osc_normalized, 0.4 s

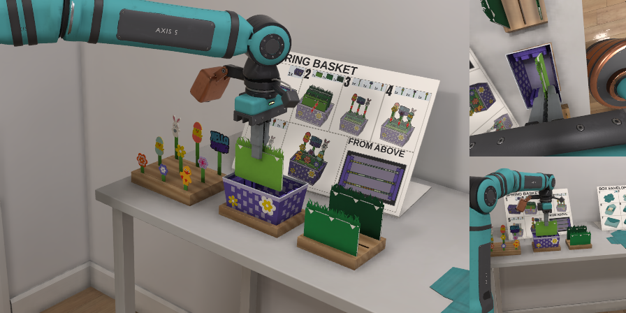R 411 -522 155, 0 0 -100, -92 39 0, 3. Camera -977 -875 735, 89 26 -38, 29 -96 3

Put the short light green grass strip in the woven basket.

[0.003, 0.006, -0.054, 0.000, 0.000, 0.000, 1.00]
